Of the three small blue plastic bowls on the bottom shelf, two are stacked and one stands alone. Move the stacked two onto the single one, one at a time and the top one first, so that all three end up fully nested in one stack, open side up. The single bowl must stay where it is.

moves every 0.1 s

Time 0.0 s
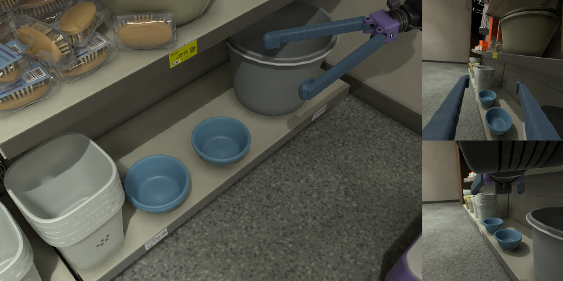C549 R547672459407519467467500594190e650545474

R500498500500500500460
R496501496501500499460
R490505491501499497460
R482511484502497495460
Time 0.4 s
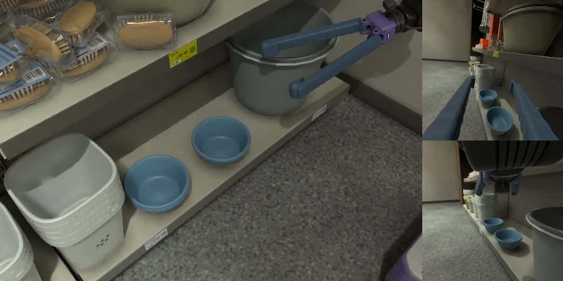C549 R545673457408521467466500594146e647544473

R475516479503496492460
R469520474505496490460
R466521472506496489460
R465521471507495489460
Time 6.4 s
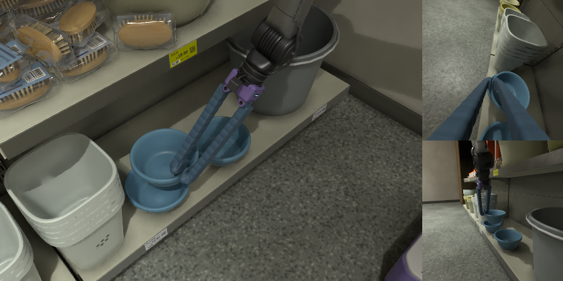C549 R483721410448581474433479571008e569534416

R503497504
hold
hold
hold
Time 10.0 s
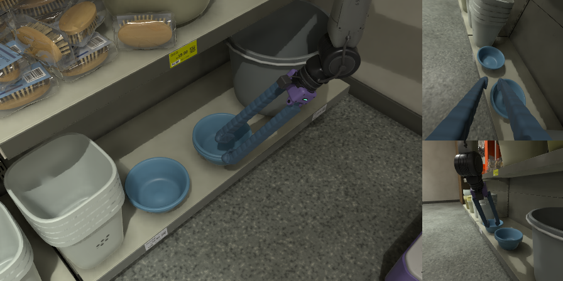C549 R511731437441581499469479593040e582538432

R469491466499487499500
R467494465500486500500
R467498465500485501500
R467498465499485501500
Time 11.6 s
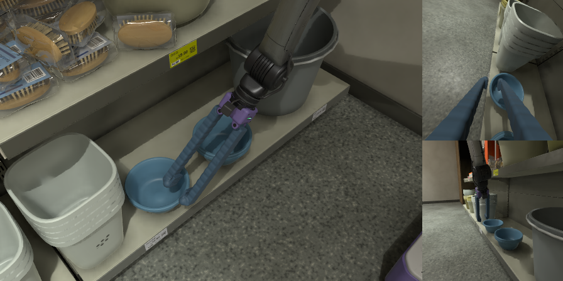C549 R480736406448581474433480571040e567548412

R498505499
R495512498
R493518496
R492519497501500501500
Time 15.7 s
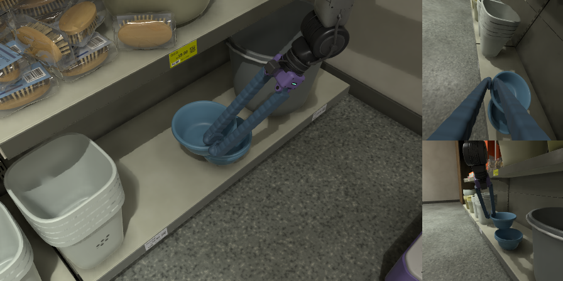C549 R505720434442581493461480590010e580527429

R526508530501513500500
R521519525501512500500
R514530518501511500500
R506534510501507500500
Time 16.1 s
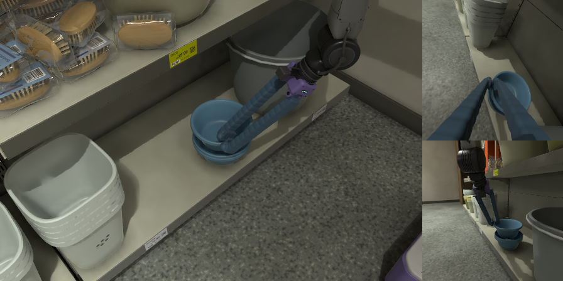C549 R513730444441581502475480595010e583534434

R501531504502504500500
R499525500
R500520499
R500512500
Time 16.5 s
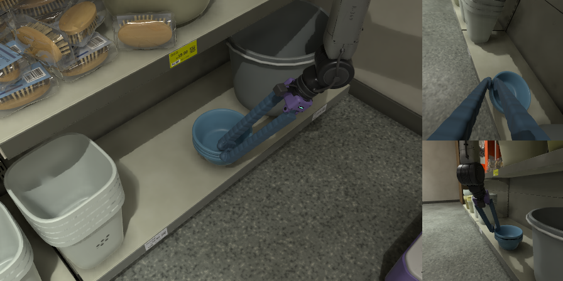C549 R513741444442581504477479595010e582547433

R500506499
R500501499
hold
R500499500
hold
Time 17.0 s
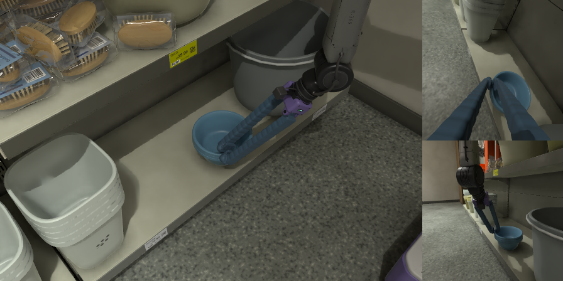C549 R513743444442581504477479595010e582549432

R500499500500500500530
hold
hold
hold
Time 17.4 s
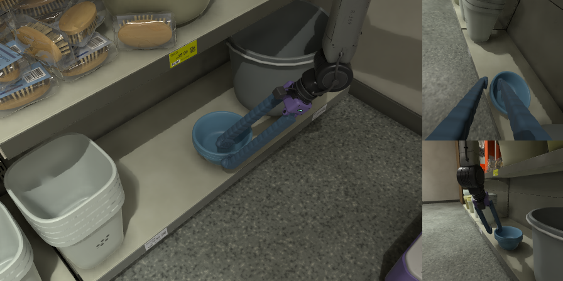C549 R513743444442581504477479595040e582549432

R501497500
R503490499
R505482499
R509472498
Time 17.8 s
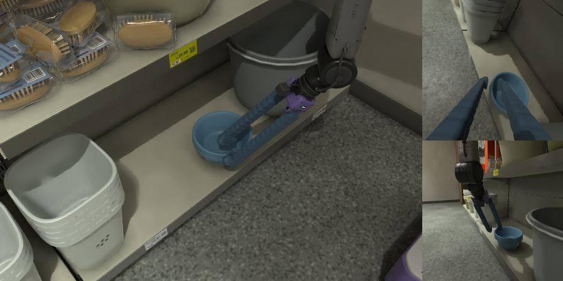C549 R514738444442581504478479595040e582545433

R513465496500500500540
R518462490500500500540
R522465483499500500540
R524467478499499500532
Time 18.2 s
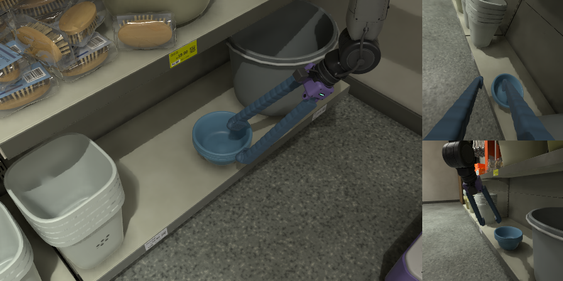C549 R523723438441581505478478595086e584530434

R524471476
R522476477
R518480479
R514485484
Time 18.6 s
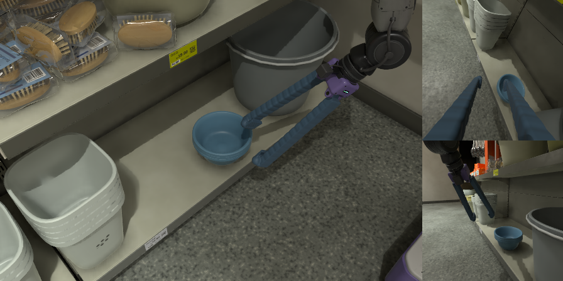C549 R532713429441581505478478595090e584520433

R509490490
R505495495
hold
hold
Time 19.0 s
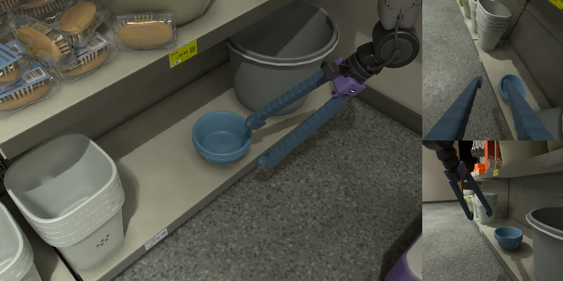C549 R534711427441581504478479595090e585518433

hold
hold
hold
hold
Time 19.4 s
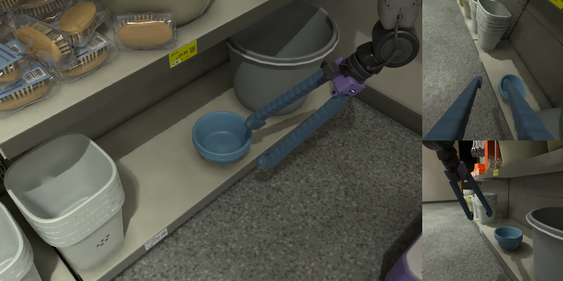C549 R534711427441581504477479595090e585518433

hold
hold
hold
hold
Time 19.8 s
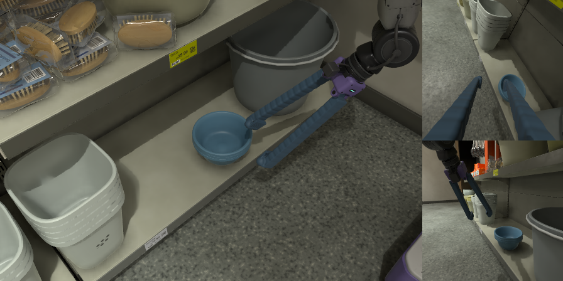C549 R534711427441581504477479595090e585518433

done
